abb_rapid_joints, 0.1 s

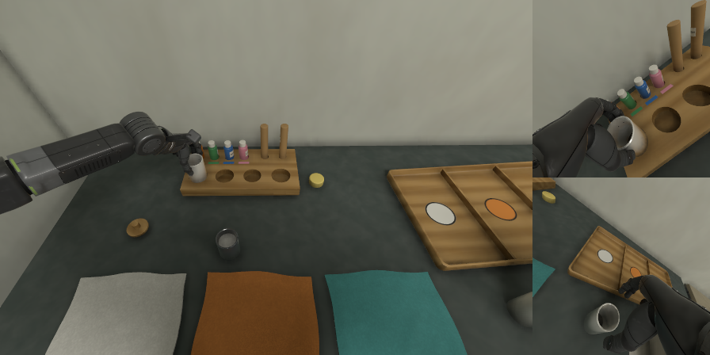R joints 92 125 -100 119 85 -44 0, 249 -545 134, 0 0 -100, 100 -9 0, 79, tips 15 0 124, 24 94 126, 6 93 126, -10 40 66, -21 39 60. L joints 77 49 -86 88 57 -49 48, 592 247 84, 1 -10 -99, -100 4 -2, 47, tips 15 -14 124, 24 -77 125, 6 -76 125, -10 -43 56, -22 -42 51. Torso joints 301. Base. Head 3 46. Camera 87 3 591, 67 4 -74, 5 -100 0
T_ROB_R: MoveAbsJ [92.0,125.0,-100.0,119.5,85.0,-44.2,0.2], vmax, fine, tool0;
T_ROB_R: g_MoveTo 78.8;
T_ROB_R: Set_thumb [15.1,-0.2,124.3];
T_ROB_R: Set_index [23.9,93.8,125.8];
T_ROB_R: Set_middle [6.2,93.3,125.7];
T_ROB_R: Set_ring [-9.6,40.3,65.6];
T_ROB_R: Set_little [-21.3,39.2,59.7];
T_ROB_L: MoveAbsJ [76.7,49.3,-86.3,87.6,57.4,-49.3,48.1], vmax, fine, tool0;
T_ROB_L: g_MoveTo 47.2;
T_ROB_L: Set_thumb [14.8,-14.4,124.4];
T_ROB_L: Set_index [24.4,-77.2,125.3];
T_ROB_L: Set_middle [5.8,-76.1,125.3];
T_ROB_L: Set_ring [-10.1,-43.4,55.7];
T_ROB_L: Set_little [-21.9,-42.2,50.6];
Set_torso [301.0];
Set_base [0.0,0.0,0.0];
Set_head [2.9,45.8];

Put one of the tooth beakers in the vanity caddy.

T_ROB_R: g_MoveTo 78.7;
T_ROB_R: Set_thumb [15.2,-0.1,124.3];
T_ROB_R: Set_index [23.9,94.0,125.8];
T_ROB_R: Set_middle [6.1,93.5,125.7];
T_ROB_R: Set_ring [-9.6,40.2,65.5];
T_ROB_R: Set_little [-21.2,39.2,59.8];
T_ROB_L: MoveAbsJ [76.3,49.4,-86.4,87.6,56.9,-48.9,48.4], vmax, fine, tool0;
T_ROB_L: g_MoveTo 32.0;
T_ROB_L: Set_thumb [16.2,-38.6,119.5];
T_ROB_L: Set_index [22.9,-64.3,122.7];
T_ROB_L: Set_middle [5.8,-65.9,123.1];
T_ROB_L: Set_ring [-10.3,-43.7,55.6];
T_ROB_L: Set_little [-21.2,-41.4,51.2];
